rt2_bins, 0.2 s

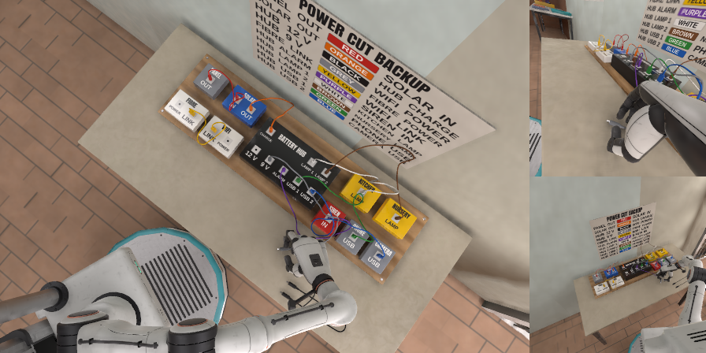R 619 -96 21, -31 22 -92, 44 89 6, 7, tips 25 47 155, 25 88 157, 9 61 105, -14 57 94, -30 55 84. Base. Camera 592 -3 1277, 7 13 -99, 86 -51 0

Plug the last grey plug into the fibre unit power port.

0 130 132 121 128 128 128 243 128 128 128 128 128 128 128 128 128 128 128 128 128 128 128 128 128 128
